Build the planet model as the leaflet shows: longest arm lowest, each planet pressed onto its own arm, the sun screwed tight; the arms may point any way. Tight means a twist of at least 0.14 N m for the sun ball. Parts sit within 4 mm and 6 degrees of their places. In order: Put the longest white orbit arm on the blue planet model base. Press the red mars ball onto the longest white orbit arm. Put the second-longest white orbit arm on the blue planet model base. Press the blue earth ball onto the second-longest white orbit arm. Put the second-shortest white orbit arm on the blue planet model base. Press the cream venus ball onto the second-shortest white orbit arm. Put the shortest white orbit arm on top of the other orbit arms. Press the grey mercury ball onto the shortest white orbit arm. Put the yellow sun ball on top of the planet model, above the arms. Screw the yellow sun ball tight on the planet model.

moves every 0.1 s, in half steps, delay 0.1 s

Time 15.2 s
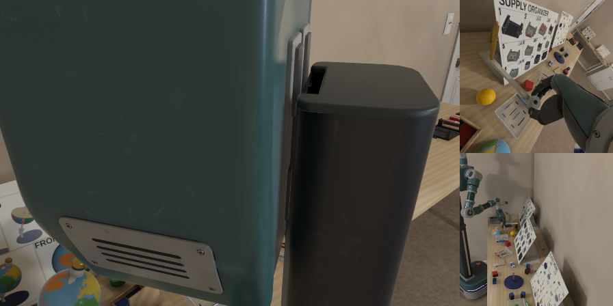C527 R475634416500600500557500582024t514528624i524567625m507567625r490543556l478542551e538592366

B500498497
B499493490
B499484479
Rt503518495m499491497 B498476467
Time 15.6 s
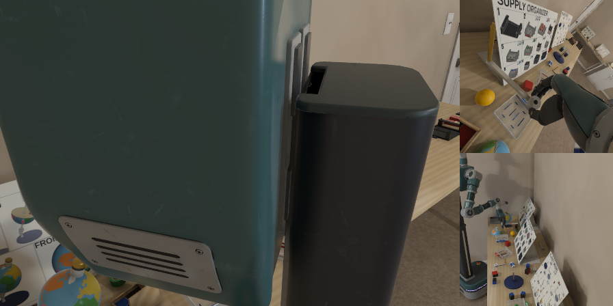C527 R476634417500600500558500582024t513528624i524567625m507567625r490543556l478542551e539592366

B498469457
B497463449
B496457441
B495453435
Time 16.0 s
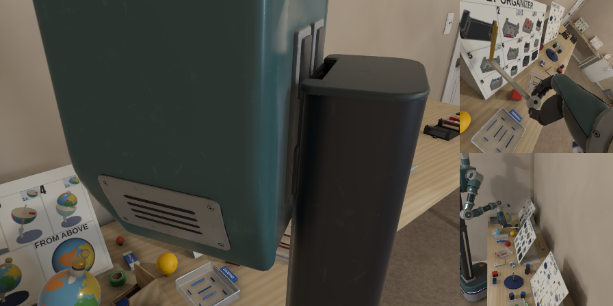C527 R493634430500600500567500574024t514528624i524567625m506567625r490543556l478542551e550592372

B495451432
B494450431
B494450430
B494452432
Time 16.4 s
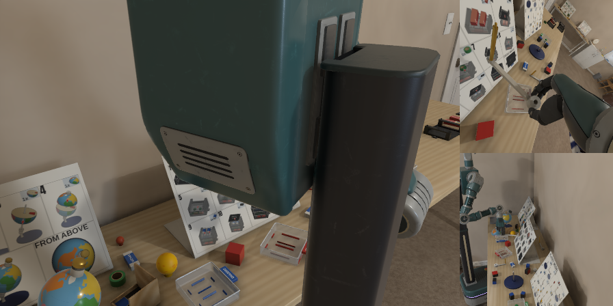C527 R525634448500600500580500560024t514528624i524567625m506567625r490543556l478542551e569592379

B495455436
B496458442
B497463448
B497470457
